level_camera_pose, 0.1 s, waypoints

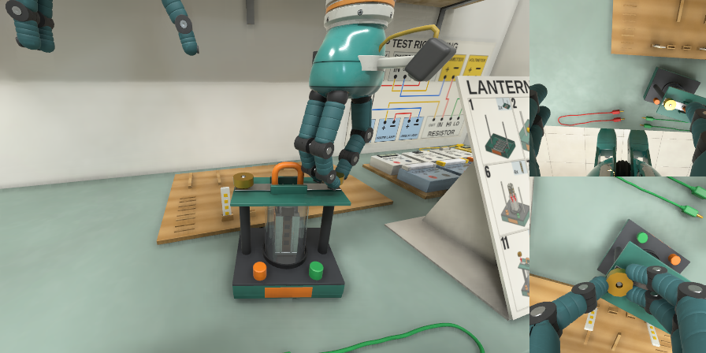R 86 100 242, 0 100 0, -80 0 -59, 15, tips 0 -17 145, 12 16 146, -12 15 146. L -161 -45 273, 0 100 0, 96 0 27, 126, tips 0 75 145, 12 -74 147, -12 -74 147. Base. Head -16 24. Camera 1077, 0 41 91, 100 0 0
R522525310500600500420500441015t500500500i500500500m500500500 L460489318500600500596500527126t500500500i500500500m500500500 B500500500 E500500

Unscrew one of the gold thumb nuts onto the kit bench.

R521525310500600500482500402000t500511496i500492497m500493498 B499500500 E504500
